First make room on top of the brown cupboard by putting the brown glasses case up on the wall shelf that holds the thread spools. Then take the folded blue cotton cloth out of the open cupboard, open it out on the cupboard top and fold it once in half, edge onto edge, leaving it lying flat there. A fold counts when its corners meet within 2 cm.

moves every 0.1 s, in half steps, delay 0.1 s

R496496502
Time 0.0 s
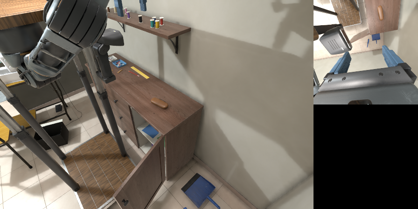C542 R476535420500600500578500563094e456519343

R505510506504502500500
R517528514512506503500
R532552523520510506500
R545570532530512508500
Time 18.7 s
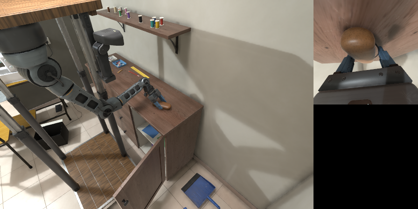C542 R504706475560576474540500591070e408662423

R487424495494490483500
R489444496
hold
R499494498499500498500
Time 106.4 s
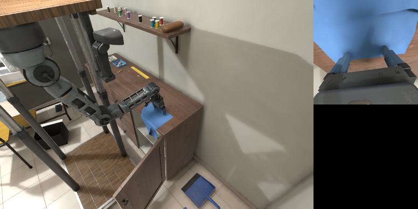C542 R495710463516598514437500577094e407666409

R439504453
R439504453
R442504454
R452504463
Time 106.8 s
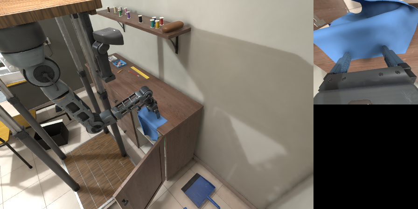C542 R483710454517598514437500577094e396670399

R466504474
R481504487
hold
R497502497
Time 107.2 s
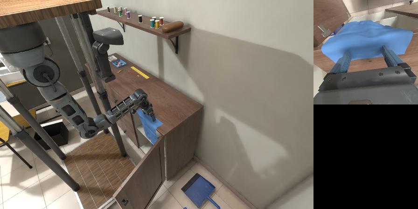C542 R478710449516598514437500577094e393671395

hold
hold
hold
hold
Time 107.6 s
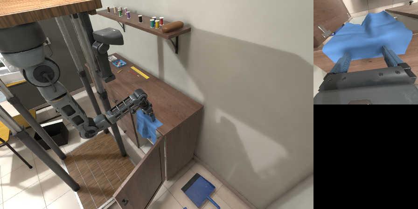C542 R478710449516598514436500577094e393671395

hold
hold
hold
hold
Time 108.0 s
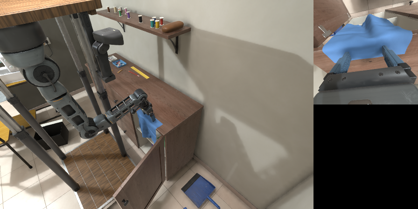C542 R478710449516598514436500577094e393671395

hold
hold
hold
hold
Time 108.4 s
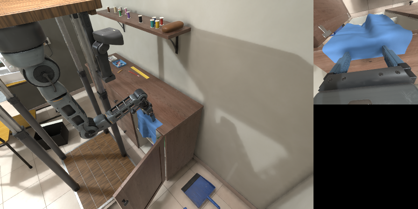C542 R478710449516598514436500577094e393671395

hold
hold
hold
hold
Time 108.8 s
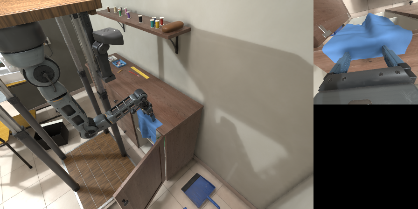C542 R478710449516598514436500577094e393671395

hold
hold
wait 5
R511504510
R525504521
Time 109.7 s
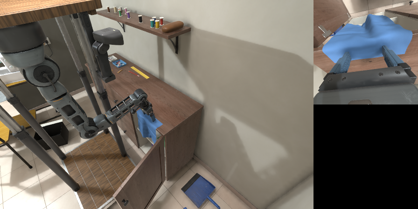C542 R478710449516598514436500577094e393671396

R541504536
R552504547
R559504552
R559504552e550480556
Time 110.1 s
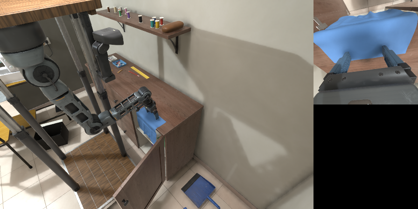C542 R487710457516598513437500577094e403668405

R558504550
R557504553
R558504550
R558502550
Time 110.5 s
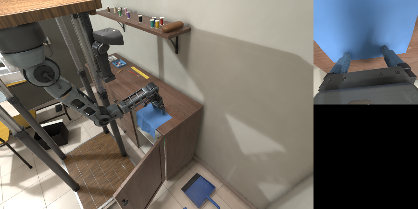C542 R499710467515598513436500577094e414663415

R558502550
R559504552
R557502553
R556502551
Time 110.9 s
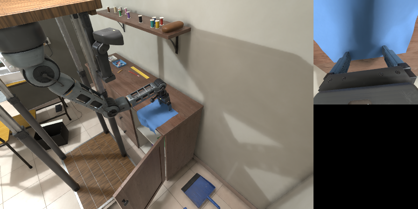C542 R511710478515598513436500577094e426654425

R552502547
R547502540
R535502533
R524502524
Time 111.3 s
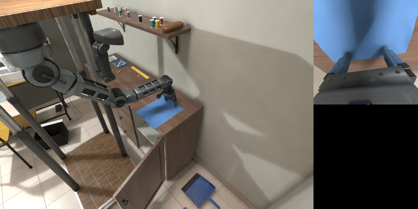C542 R522710487515598513437500577094e438643432

R513502514
hold
hold
hold
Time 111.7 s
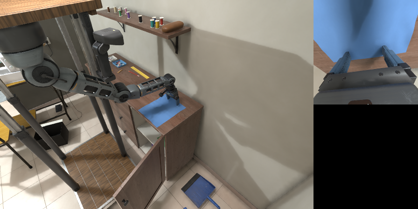C542 R525710489516598513436500577094e440640433

R486502489
R476502480
R466502474
R468502477
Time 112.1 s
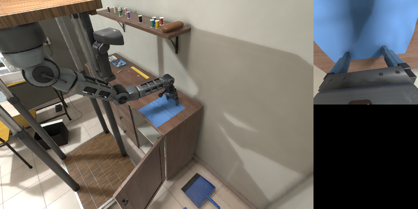C542 R522710487516598514437500577094e435645430

R477502484
hold
hold
hold
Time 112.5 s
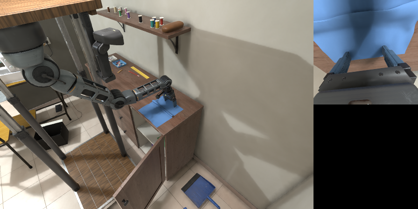C542 R519710485516598514437500577094e433648429

R497482499e494498507
R495460498499500498490
R485434491499494494460
R472428478499488487460
R457442465498480481460
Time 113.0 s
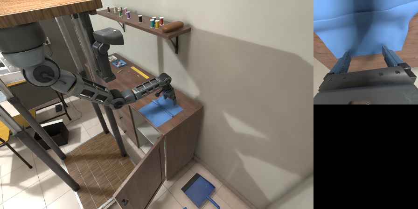C542 R517701483519597514435502576094e428652427

R447466456497474475500
R441480452496472473460
R439484453496472473460
R439484453496470473467
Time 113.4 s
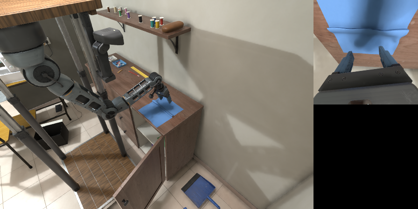C542 R506694474533593517424516563066e412663414

R440486450496470473500
R441486452497472470500
R442488454497472470500
R443490458496472471500
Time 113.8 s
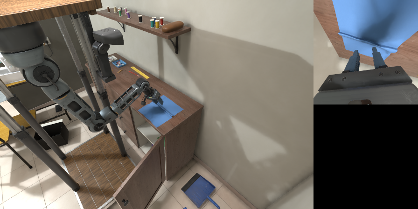C542 R494692464547585523418533546038e395670398

R448494458494472472500
R449498460494474472500
R449500462496474471500
R453502464495474469500e426492420
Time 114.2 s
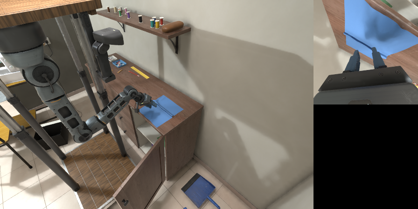C542 R484691455558576530419551528038e378672383

R456504465493474470500
R456506467493474470500
R459508468493476470500
R460514470492476468500
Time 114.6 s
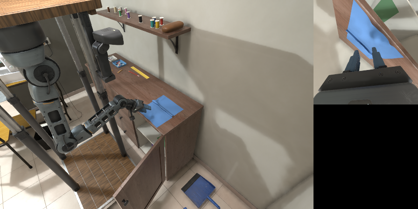C542 R475693448566564538428568511038e365668368

R463516471492476468500
R463518473492476468500
R464518475492476468500
R464520475492476468500
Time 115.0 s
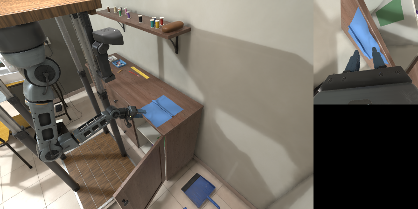C542 R467696442572551547445583495038e356662354

R467522476492478468500
R468528477494478468500
R470532483496480467500
R482540489501486473500
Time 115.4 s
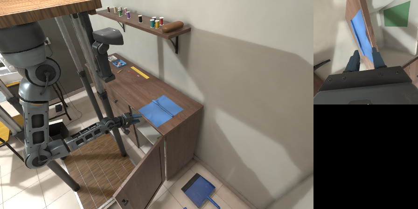C542 R460702437574537557467593483038e351657346

R493544499504492480500
R500538504505496487500
R502528505505498491500
R502512504
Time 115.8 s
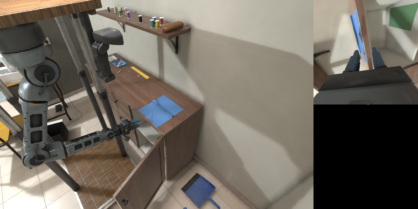C542 R459711436575525561481597484038e349659351

hold
hold
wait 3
R501500502
R502500504
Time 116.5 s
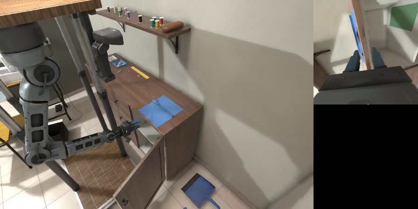C542 R459712436575524562482597485038e350659352

hold
hold
R498498501
R498496501500502500540
R501492502504504505540
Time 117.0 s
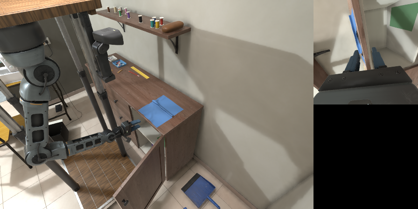C542 R460712437575524562482597485038e349660352

R502486504510508513540
R503478503515510519540
R503474503520514524540
R503472503521516526540
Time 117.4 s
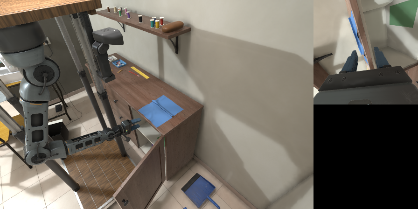C542 R460709437576527559471596494059e349659352

R504472505521516528500
R504472505523516527500
R505474506522516525500
R508476507521516526500
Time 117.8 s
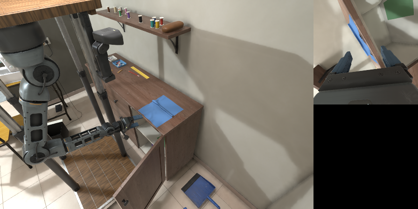C542 R461704438577532555454587514094e346659354

R511478510521514526500
R512480512521514526500
R516484515521516528500
R518486516521516528500
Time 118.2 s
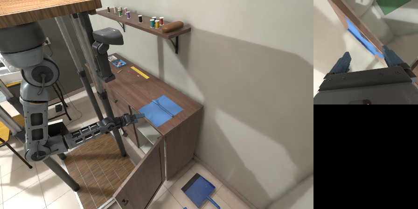C542 R464700440576539552441574532094e347661359

R518490516521516526500
R520490519522516525500
R521492521523516527500
R523494522521514526500
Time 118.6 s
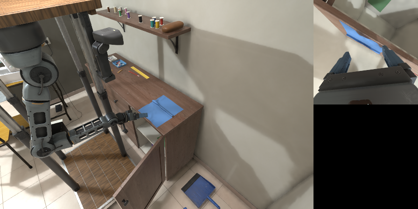C542 R468698443574545550433555550094e349664367

R523496522521514526500
R524496524521516528500
R524496524521516528500
R526498523521516526500
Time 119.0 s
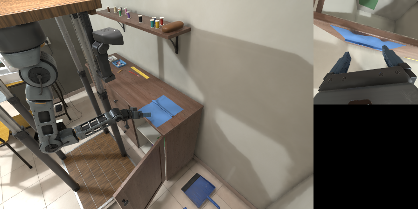C542 R474698448570551550431532564094e355667374

R525500526521514526500
R528506527521514526500
R528514527521514526500
R523524520515510518500
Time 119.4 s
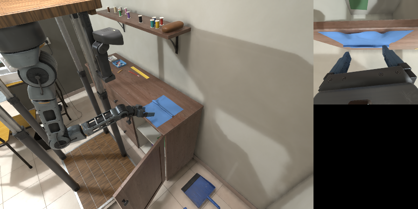C542 R480699453565556551434509575094e363670381

R514532516507506510500
R507532510
R505522506
R502510504
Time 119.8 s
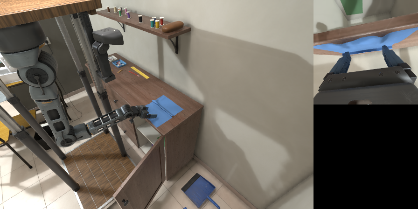C542 R483706456563558551437500578094e366670383

hold
R497498499
R497498499
hold
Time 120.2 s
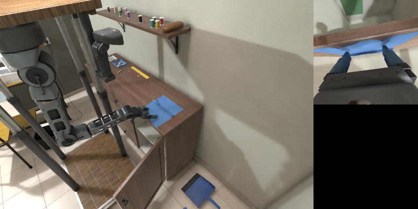C542 R483707456563558551437500578094e366670383

hold
R498500501
R498504501
R498508501
R498510501
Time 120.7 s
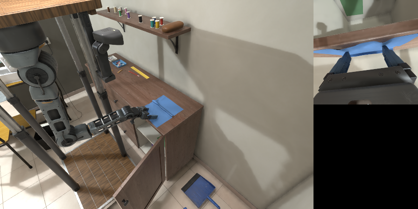C542 R483708456563558551437500578094e367670383

R498498501
hold
hold
hold
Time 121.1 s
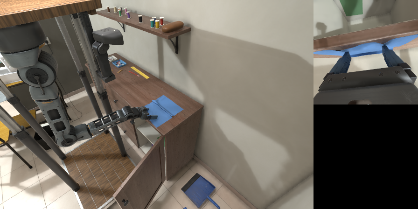C542 R483708456563558551437500578094e367670383

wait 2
R498500501
R498502501
R494502496
R489502490
R482502484
R476502482
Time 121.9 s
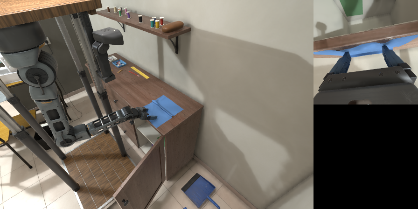C542 R481708454563558552437500578094e364670382

R474502481
R475502483
R480502485
R484502490
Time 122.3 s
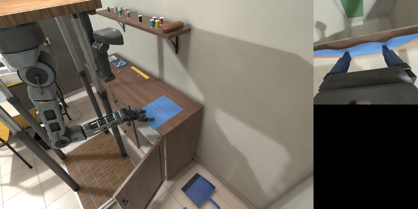C542 R477708451564557552437500578094e359669380

hold
hold
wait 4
R495486498497498497490
R490470493495496494490
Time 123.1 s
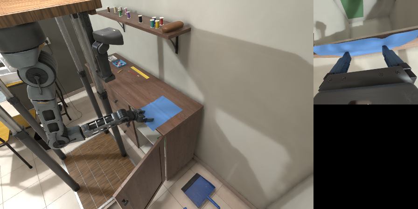C542 R476708450564557552437500578094e358668379

R483458486490492487490
R475460479482488480460
R471472476478484475460
R469484477479484472500
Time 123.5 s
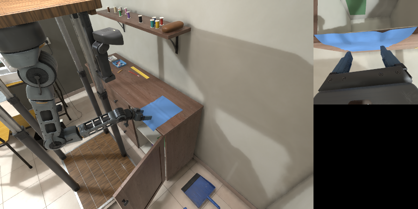C542 R472701446566555551433514573084e352666375

R469492475478484471500
R469496477478484471500
R473496479476484471500
R476500480477484473500
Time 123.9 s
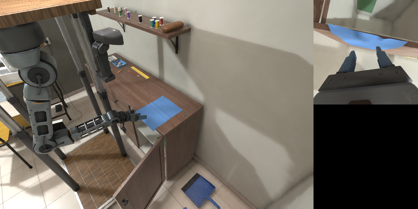C542 R466700441571550550430539560051e345663367

R479502483479484472500
R483506486479484472500
R484508490478484471500
R487512491476484471500
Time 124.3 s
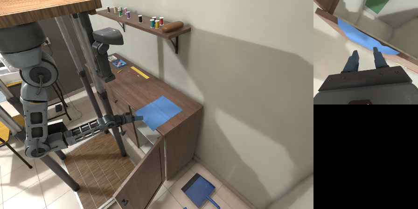C542 R462701438574543551434561544044e343660360

R490514492477484473500
R490514493479484472500
R491516495479484472500
R494516496476484471500
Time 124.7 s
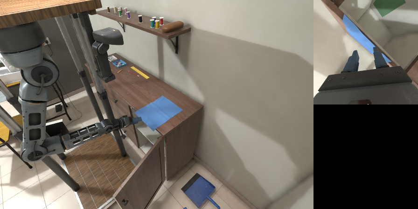C542 R460704436576537553445579525044e344658355

R494518496476484471500
R492518497479484472500
R495518498479484472500
R496518502477484473500
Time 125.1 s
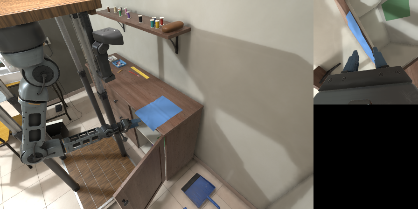C542 R459708435577530556460592505044e346658352

R500516504478484475500
R502514505481486478500
R504512505485490482500
R502508505490494487500
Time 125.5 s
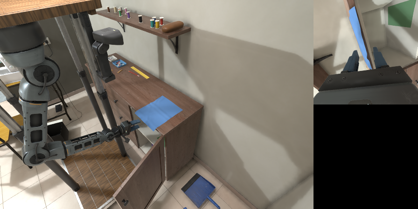C542 R459712436576526560477597488044e349659352

R502504504495496494500
hold
hold
hold
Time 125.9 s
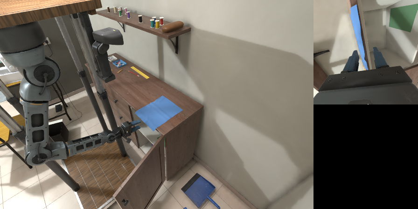C542 R460713436575524561481597484044e350660352

R506496508
R514496516
R523494522
R529494524
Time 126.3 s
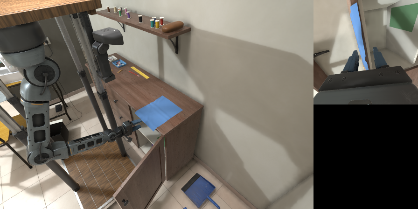C542 R463713439575524561481597484044e353661353

R532494527
R530492528
R523494522
R514496516
